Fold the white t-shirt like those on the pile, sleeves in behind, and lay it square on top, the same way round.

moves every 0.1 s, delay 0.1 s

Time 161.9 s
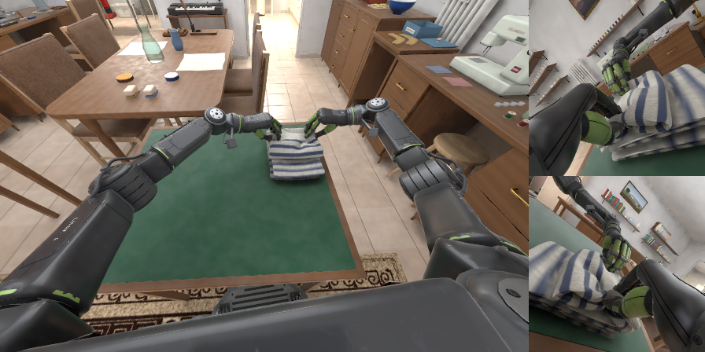C552 R543608373444583507418444509002t517536626i520554627m504552626r488546621l472549609e591582297 L511608371554583516420556478001t514459623i522443625m504442626r487448622l472447610e427578296 E492552

hold
hold
hold
hold
R500502494 L500501496
R500502491 L500501493e495496499
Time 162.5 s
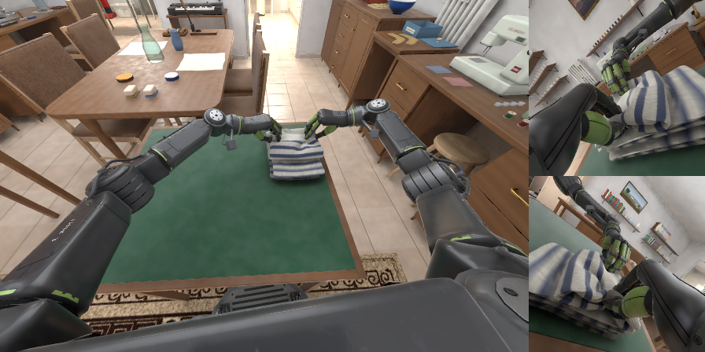C552 R543608372444583507418444509002t517536626i520554627m504552626r488546621l472549609e592583296 L511608369554583515420556478001t514459623i522443625m504442626r487448622l472447610e426579296 E492552

R500502488e506506492 L500501490e491497498
R501502486 L501500488e489499497
R501503485 L501501486e489500497
R500502484 L500500486e489498497
R500501484 L500501486
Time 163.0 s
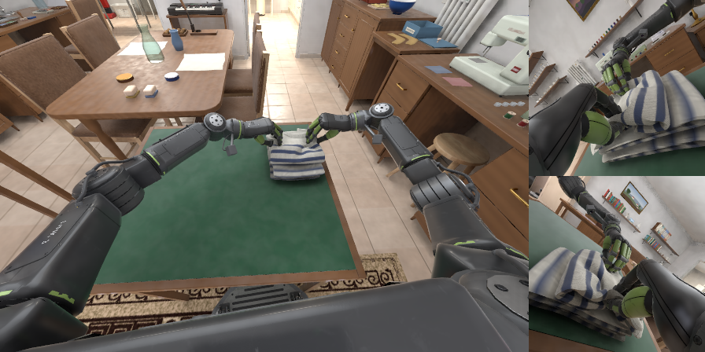C552 R544609366444583507418444509002t517536626i520554627m504552626r488546621l472549609e597586291 L512609364554583515420556478001t514458623i522443625m504442626r487448622l472447610e421579295 E492552

R500501484 L500501486
R500501485 L500500486
R500501486 L499500487
R500500489 L499501489
R500501492 L500501492
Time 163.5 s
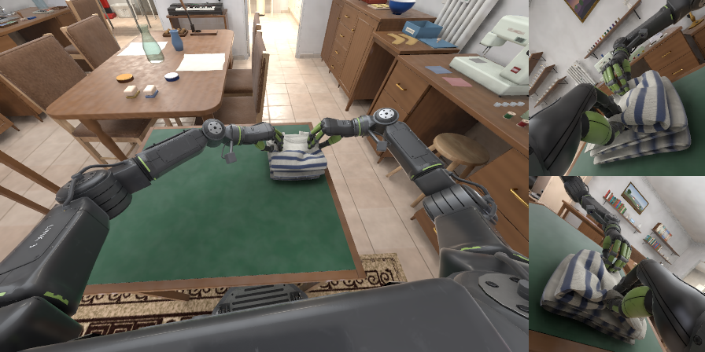C552 R544609359444583507418444509002t517536626i520554627m504552626r488546621l472549609e602588285 L512609357554583515420556478001t514458623i522443625m504442626r487448622l472447610e415579293 E492552

hold
R499501497
hold
hold
R499501499
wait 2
L500501500
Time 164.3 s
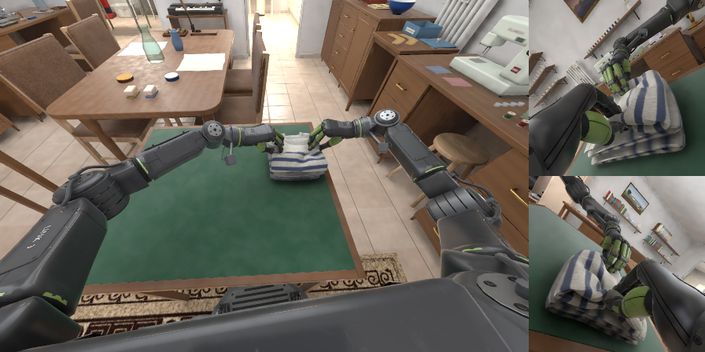C552 R544609358444583506418444509002t517536626i520554627m504552626r488546621l472549609e603588283 L512609356554583515420556478001t514458623i522443625m504442626r487448622l472447610e413579292 E492552

hold
hold
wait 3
R499501496 L499501496
R500501494 L499501493
R501502496 L499501496
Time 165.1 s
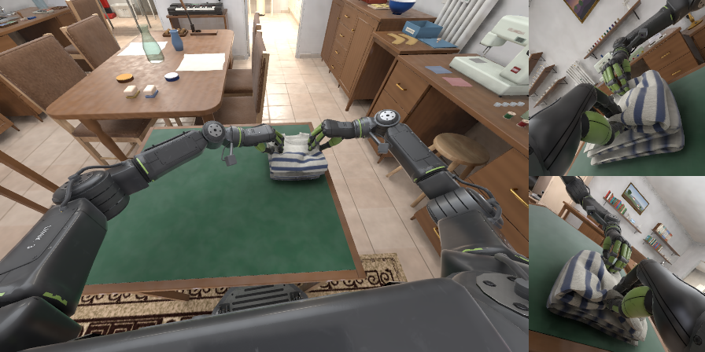C552 R544609357444583506418444509002t517536626i520554627m504552626r488545621l472549609e604588283 L512609355554583515420556478001t514458623i522443625m504442626r487448622l472447610e413579292 E492552

R501502499 L499501500
R501502504 L498502504
R501503507 L496502507
R501503508 L496502507
R501503507 L497502506
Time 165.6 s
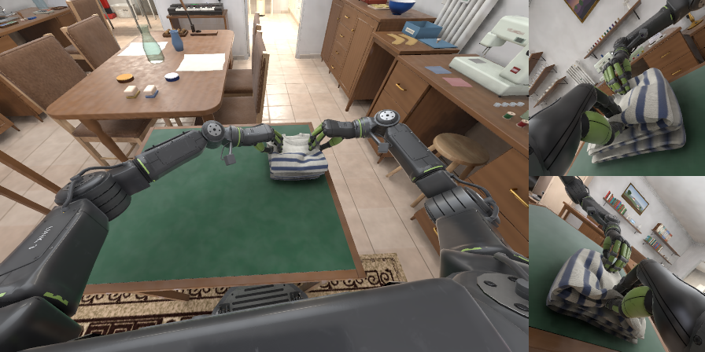C552 R545609359444583506418444509002t517536626i520554627m504552626r488546621l472549609e603589284 L511610357554583515420556478001t514458623i522443625m504442626r487448622l472447610e414580292 E492552

L498502504
R500502502
hold
hold
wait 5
R502501500500501495500i500481492m501492496 L498499499498500504500t504479491
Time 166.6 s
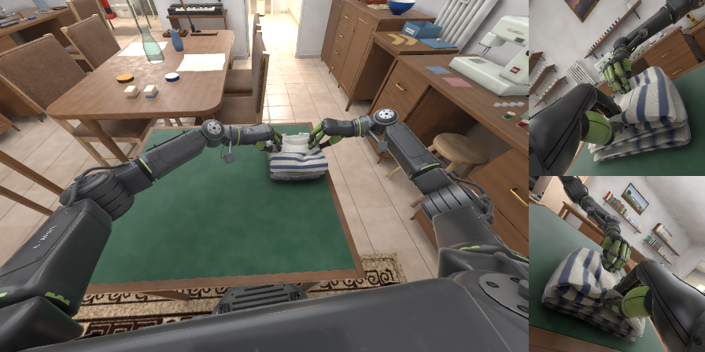C552 R545609361444583506418444509002t517536626i520554627m504552626r488546621l472549609e601588286 L511610358554583515420556478001t514458623i522443625m504442626r487448622l472447610e415580293 E492552

R503499500499501490500t500521491i501491496m500500498r499506501l498507501 L496497499497500509500t503489495i499506497m500502498r500494500l499494500
R505497500499500488500t499499498i502507500m500512500r499517502l498516502 L495496499497500511500t502509500i499492499m500491499r500486500l499484501e499468510
R506496500499500488500t498481499i503519499m500517500r499526502l499525501 L495496498497500511500t502522502i500482500m500488499r500481500l500480500
R505494499500500489500t498478499i501519498m500520499r500526500l501519500 L496494498497500510500t501525502i500481500m500485499r501482499
R503493498500500490500t499481500i500516498r501514498 L496492497497500509500m500489500r501488499l501491499
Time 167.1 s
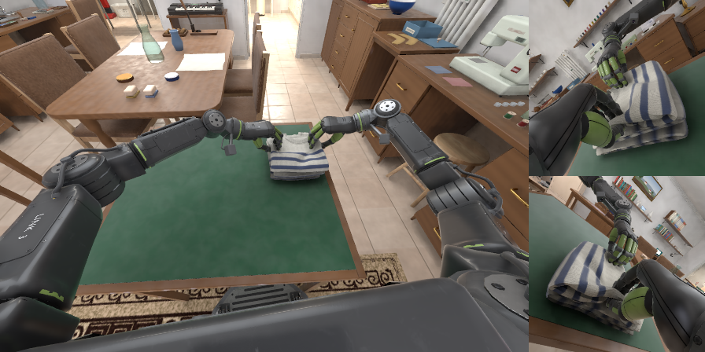C552 R547608360458590504410457510014t516534625i521563627m504563625r487562623l470564611e603584287 L509608358541591511413542476016t515466623i521435625m504434625r487435622l471432610e415569296 E492552

R503491498500500491500t500493499i500506499m500507500r501506498l502507499 L495492496497500508500t500507500i500496500m500494500l500494499
R504489498500501493500i500501500 L495491496498500507500
R505487498499500494500i500498500e504486503 L494488496499500506500
R506485497499500495500e503485503 L494485495499500505500
R509481496500500496500 L491483493499500503500
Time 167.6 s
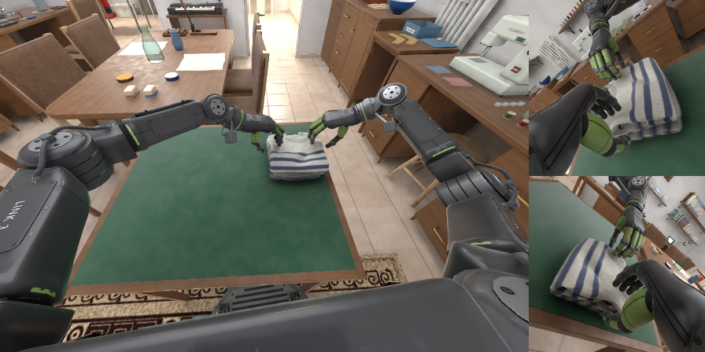C552 R550603359472596503405472511045t515517624i521577625m504577625r488577621l473578610e605578288 L506603357527596508408528474045t515483624i521423625m504423625r488423621l472422609e415558297 E492552

R512479494 L489481492499500502500
R513480492500500498500 L486481490499500502500
R515480491500500498500 L485480489499501502500
R515482491500500498500 L485482488499501502500
R513486492500500498500 L487486489499500502500e489484493
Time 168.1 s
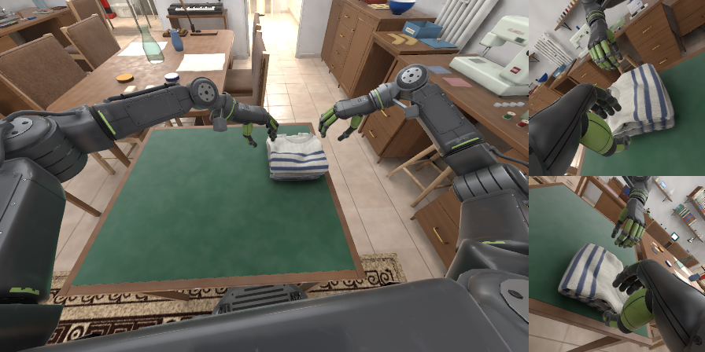C552 R557593356477597503403477511044t515517624i521576625m504576625r488577621l473579610e609573286 L499594352522597506406523474045t515483624i521424625m504423625r488423621l472422609e409550295 E492552

R509491493499500498500 L490491492
R506495494 L493495494
R503498496 L496498496500500500500
hold
hold
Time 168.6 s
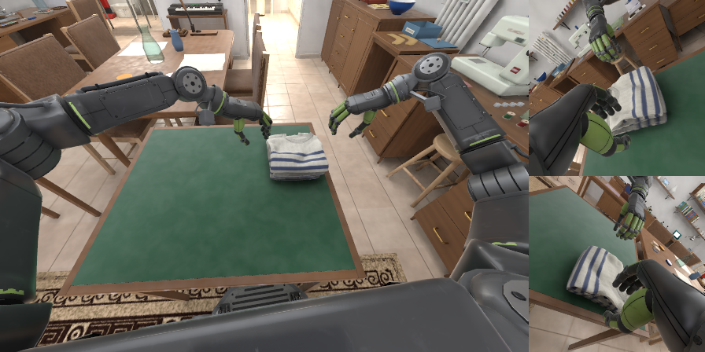C552 R562588353479598502403479511044t515517624i521576625m504576625r488577621l473579610e611570284 L494589349520598505406521473045t515483624i521424625m504423625r488423621l472422609e405545293 E492552

hold
hold
R496500503501499500500t500488500i500513500m500512500r500512500l500512499 L502500497500502500500t500512500i500488500m500488500r500488500l501488500
R493500508501498499500t500476500i500525500m500524500r500520500l500519496 L505500494500503501500t500524500i500476500m500478501r500479501l501481497
R489501514500497498500t500473499i500524500m500527500r500525500l500519494 L509500492500505502500t500527499i500473499m500474500r500476501l500480494
R485501519500496498500r500518500l500512495 L513500490500507502500m500481500r500484500l500486493
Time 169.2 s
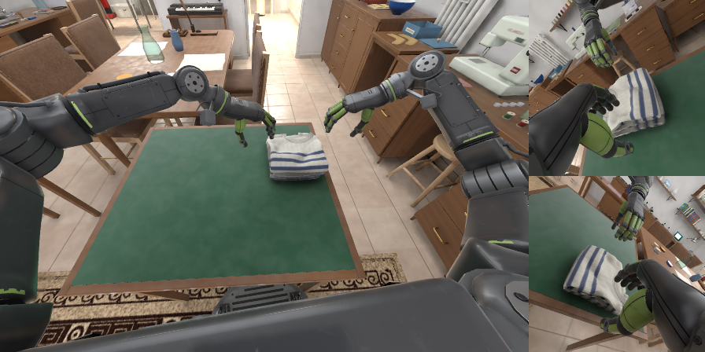C552 R561588356480598502402480509078t515501625i521595626m504593626r488592622l472593607e609570287 L496589347519598505405520477078t515500625i521406626m504407626r488408622l473406608e406545293 E492552

R481501521500495497500i500507499r500511500l500508496 L517500489499509502500r500490499
R478500521500495496500 L520500489499509503500r500495499
R477499517500496496500m500501500l500502499 L522501491500507504500
R476499512501497495500 L524500493500505504500e525491509
R475499505501498495500 L524500496500503504500e526490508
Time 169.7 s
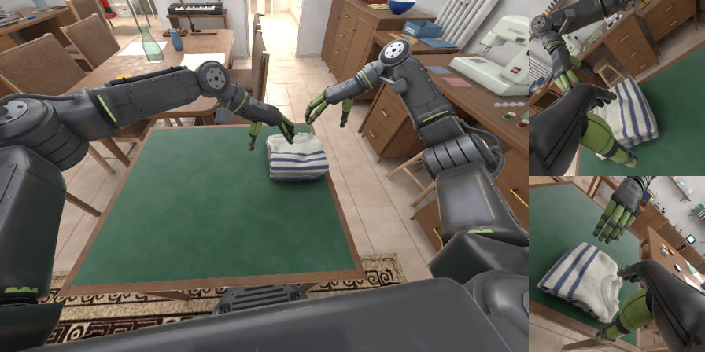C553 R550588367486599499401486501096t515488623i521604625m504606626r488607622l472604603e595567300 L507589342514599501401514491096t515512623i521395624m504394626r488394622l473399604e414545297 E492552

R475500500501499495500 L523500499500501505500
R475501498501500496500 L523501500499500505500
R475503497500501496500e491496505 L524502500500500504500
R476506496500500496500 L522505500500500503500
R479508497500500496500 L520507500500500503500
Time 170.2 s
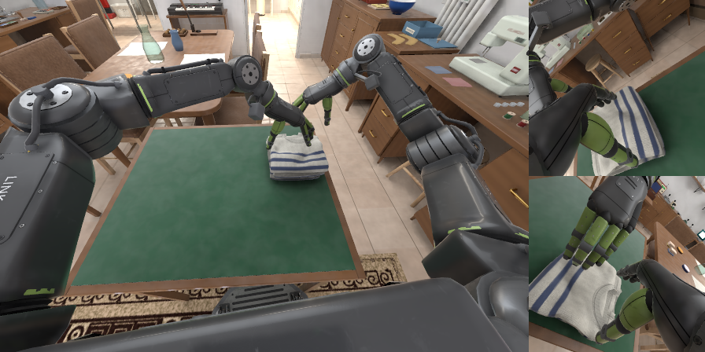C552 R537589368495600500400495500096t515488623i521604625m504606626r488607622l472604602e588565305 L520589342505600500400505493096t515512623i521395624m504394626r488394622l473399604e429541300 E492552

R482511497500500497500 L517511500500500503500
R485513498501500498500 L515514500500500503500
R489516498501500498500 L511516499
R493517498 L507517498e508514502
R496517499 L502517499501500500500e503519502
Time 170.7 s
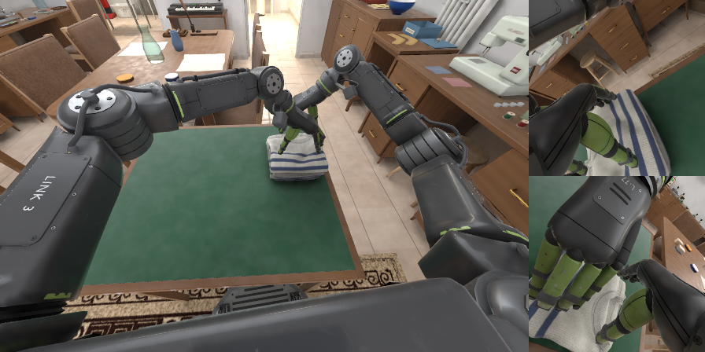C552 R530596367500600500400500500096t515488623i521604625m504606626r488607622l472604602e584568306 L528596342500600499400500493096t515512623i521395624m504393626r488394622l473399604e440544302 E492552

R498518499 L500518499e501519501
R500517499 L500517500e503514501
R500517499 L500516499500500500500
R499514499 L500512499
R499513498 L499511499
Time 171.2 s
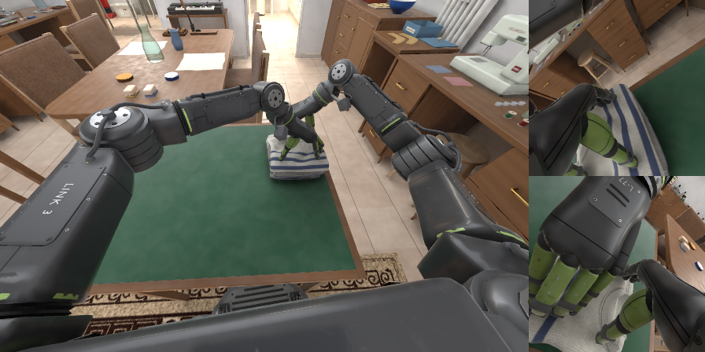C552 R529604368499600500400499500096t515488623i521604625m504606626r488607622l472604602e584571305 L529604342500600500400500493096t515512623i521395624m504393626r488394622l473399604e441551302 E492552

R499508499 L498508499
R499506499e499497500 L498506499
Re500496501 L499503499
R500501499
hold
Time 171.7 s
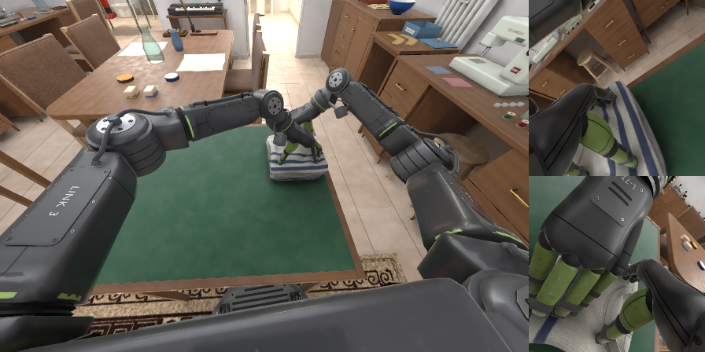C552 R529608368500600500400500500096t515488623i521604625m504606626r488607622l472604602e584573305 L529608342500600500400500493096t515512623i521395624m504393626r488394622l473399604e442554302 E492552

hold
hold
L499501499
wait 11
Rt500500499
hold
Rt500499500
hold
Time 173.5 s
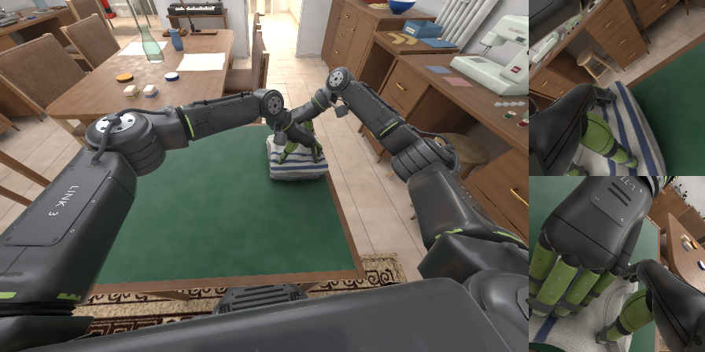C552 R529608368500600500400500500096t515488622i521604625m504606626r488607622l472604602e584573305 L529607342500600500400500493096t515512623i521395624m504393626r488394622l473399604e441554302 E492552

Rt500500501
hold
hold
R499501500
R499502501
R498501503
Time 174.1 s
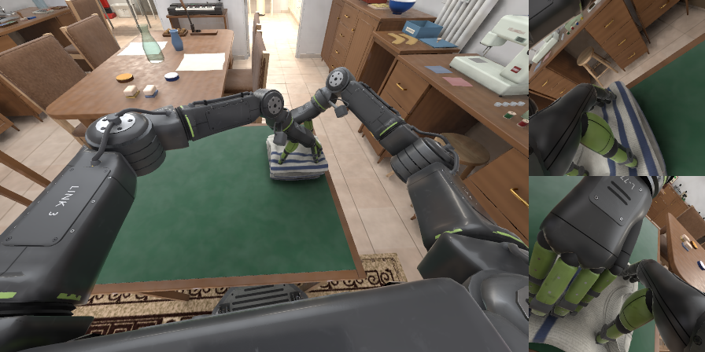C552 R529608368499600500400499500096t515488623i521604625m504606626r488607622l472604602e584573305 L529607342500600500400500493096t515512623i521395624m504393626r488394622l473399604e441554302 E492552

R498501503
R498501504i500502499
R498501504
R497501504
R497501504i500504499
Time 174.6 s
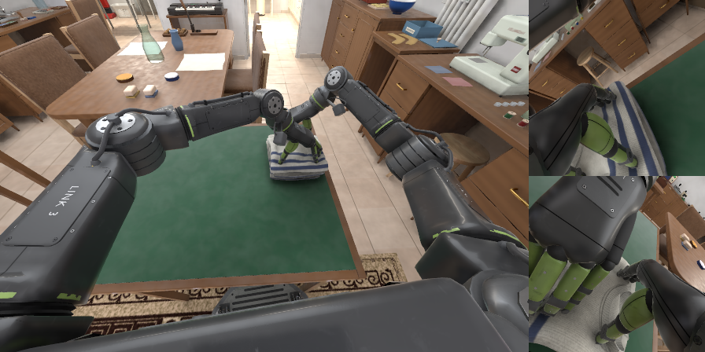C552 R528608370499600500400499500096t515487623i521603625m504606626r488607622l472604602e581572306 L529607342500600500400500493096t515512623i521395624m504393626r488394622l473399604e442554302 E492552

R498500504t499501500i500505498
R498500503
R498501503i500501500
R499501502
hold
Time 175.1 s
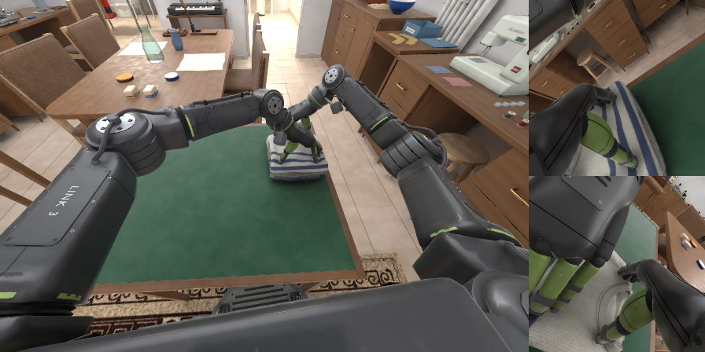C552 R528609373500600500400500500096t515488623i521607624m504606626r488607622l472604602e578571308 L529607342500600500400500493096t515512623i521395624m504393626r488394622l473399604e442554302 E492552

hold
hold
Rm500500499
Rt499501500
Rt500502500
hold
Rt500502500m500500501
Rt500503500
hold
hold
Rt500502501
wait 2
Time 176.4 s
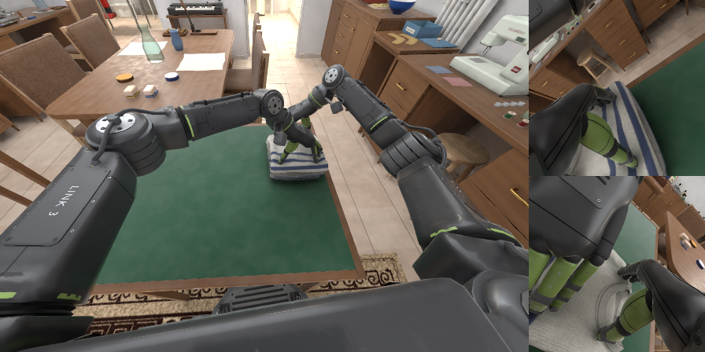C552 R528608373500600500400500500096t515492623i521606624m504606626r488607622l472604602e578571308 L529607342500600500400500493096t515512623i521395624m504393626r488394622l473399604e442554302 E492552

Rt500501500
Rt501500500
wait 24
L499499499
L499498499
L499495498
L499493498
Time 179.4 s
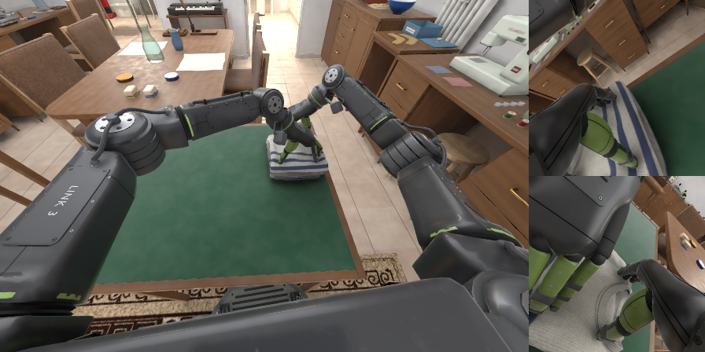C552 R528608373500600500400500500096t516492623i521606624m504606626r488607622l472604602e578571308 L529607342500600500400500493096t515512623i521395624m504393626r488394622l473399604e441553302 E492552

L500491499
L500489500
L500487499
L499485499
R499499499 L498484498
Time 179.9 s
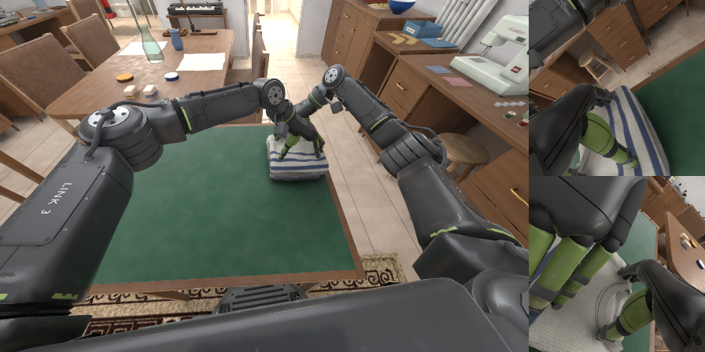C552 R528608373500600500400500500096t516492623i521606624m504606626r488607622l472604602e578571308 L529600342500600500400500493096t515512623i521395624m504393626r488394622l473399604e441551302 E492552

R499497499 L498484498
R499493499t500501500 L497484498
R499490499t499498500 L496483497
R499487499t499496500 L492482496500499499500e492486498
R499485498 L487481495500498498500
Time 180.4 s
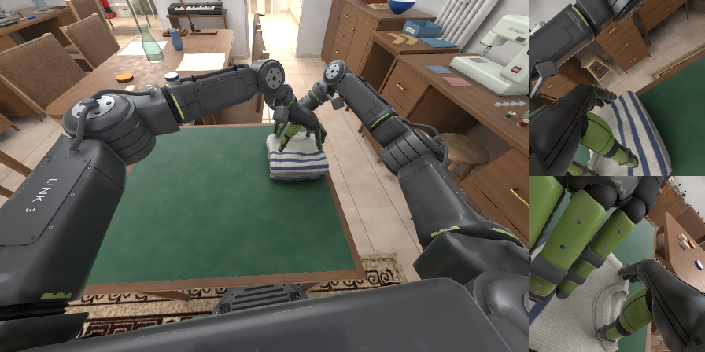C552 R528605373500600500400500500096t515491623i521606624m504606626r488607622l472604602e578570308 L527591341500600500400500493096t515512623i521395624m504393626r488394622l473399604e440546302 E492552

R499482499t500498500 L482481494500497498500
R501480500 L479482494500497498500
R506480499500501501500 L476485493501497497500
R512479499500502502500 L473486491501497497500
R518478499500502502500 L471487489500496497500
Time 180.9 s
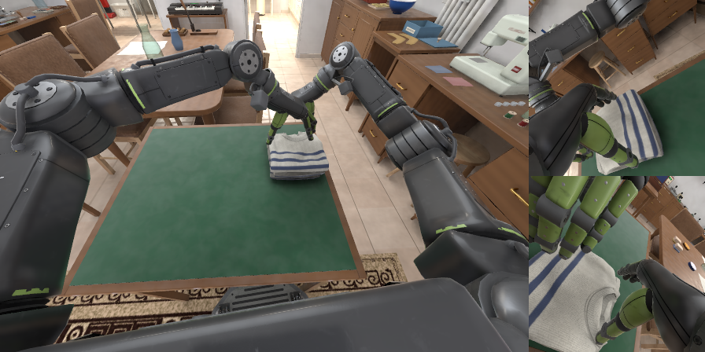C553 R530594373498600500400498501096t515488623i521606624m504606626r488607622l472604602e579565309 L517581339505600501401505487096t515512623i521395624m504393626r488394622l473399604e428540300 E492552

R521478499500502503500 L470488489500496496500e466493488
R526479496500503504500 L468490488500496496500
R531480492500504504500 L467492486500496497500
R533482486500504504500 L469495487501496497500
R534482480500504505500 L470497488501496496500
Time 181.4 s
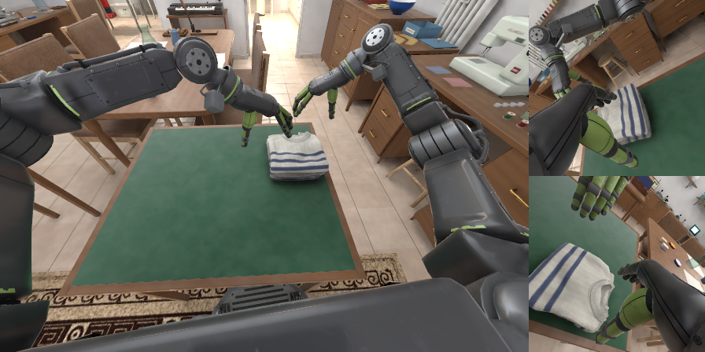C552 R544583371492600501401492507096t515488623i521606624m504606626r488607622l472604602e588562305 L500576333512599502403512479096t515512623i521395624m504393626r488394622l473399604e408539293 E492552

R535484475500504505500e535500478 L470500489500496497500
R535487472500504504500e536500474 L471501490500496497500
R532490471500503504500e532501473 L473501490501496497500e476502480
R528493472500503504500 L475501491501497497500e479501481
R524495475500503504500 L479500493500498498500
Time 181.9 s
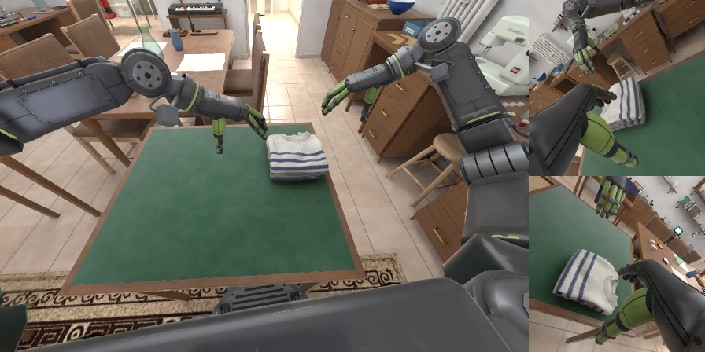C552 R562575357483599503402483513096t515488623i521606624m504606626r488607622l472604602e606564292 L485575329518598506406518472096t515512623i521395624m504393626r488394622l473399604e391541283 E492552

R520498478499502503500 L483501494500498499500
R514500484499501502500 L488501496500498499500
R509500489500501501500 L492501497500499499500
R503500494
hold
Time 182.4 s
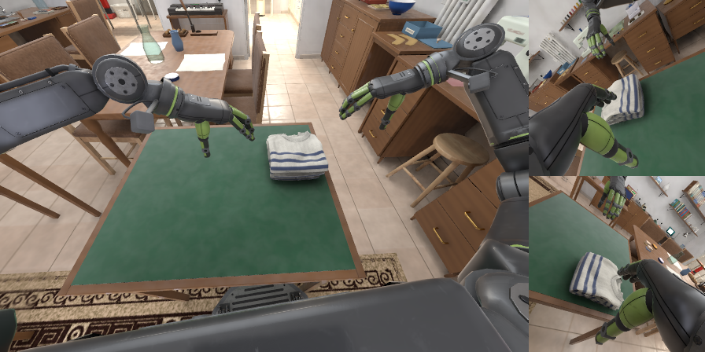C552 R570574348479598504404479517096t515488623i521606624m504606626r488607622l472604602e616564280 L478575327520598506407521469096t515512623i521395624m504393626r488394622l473399604e384543276 E492552

R499501499
hold
hold
hold
hold
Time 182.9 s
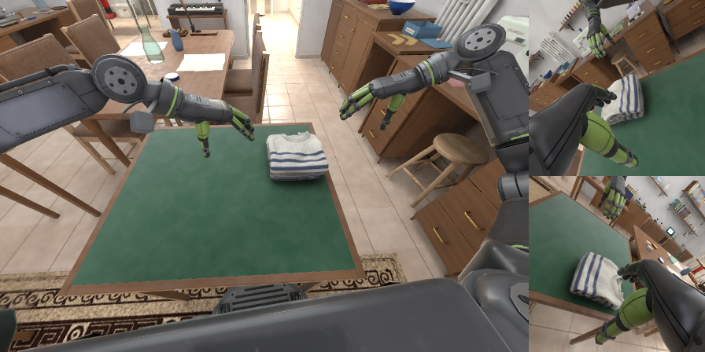C552 R570574348479598504404479517096t515488623i521606624m504606626r488607622l472604602e616564280 L478575327520598506407521469096t515512623i521395624m504393626r488394622l473399604e384543276 E492552

hold
hold
hold
hold
hold
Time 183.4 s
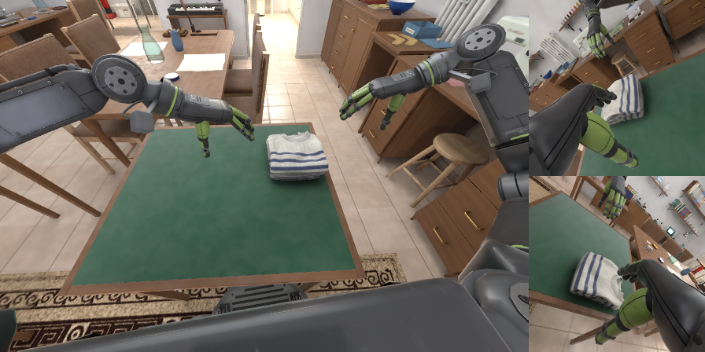C552 R570574348479598503404479517096t515488623i521606624m504606626r488607622l472604602e616564280 L478575327520598506407521469096t515512623i521395624m504393626r488394622l473399604e384543276 E492552

done
